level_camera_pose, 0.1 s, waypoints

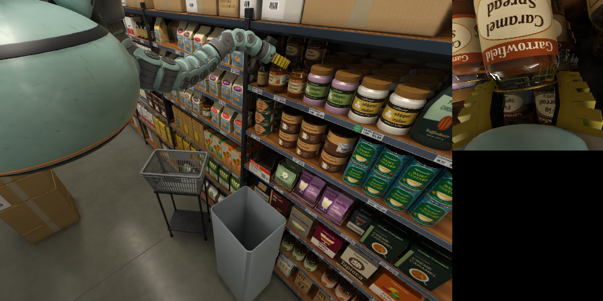R 224 245 903, 84 48 25, -29 -1 96, 55. Camera 1901, -1 62 79, 100 2 0
R556561476584548525471499596055

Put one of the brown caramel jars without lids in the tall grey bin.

R555561475584548526471499596041
